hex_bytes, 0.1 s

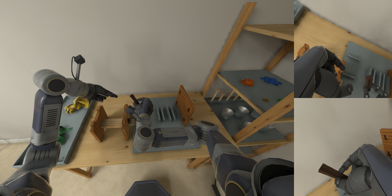R -53 391 376, -56 42 71, 70 -22 68, 3, tips 16 33 124, 16 57 125, 6 45 65, -10 42 58, -21 41 53. L -169 337 368, 81 57 13, 46 -49 -74, 20, tips 15 -23 125, 15 -72 125, 6 -43 74, -10 -40 66, -21 -40 59. Base. Camera 1496, 0 70 72, 100 0 0

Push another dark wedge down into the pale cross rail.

85A7AB8147FE84E7E0FFF80080080080080080080080080080080080080080080081F81B8207F183C763CCF800800800800800800800800800800800800800800800800800800
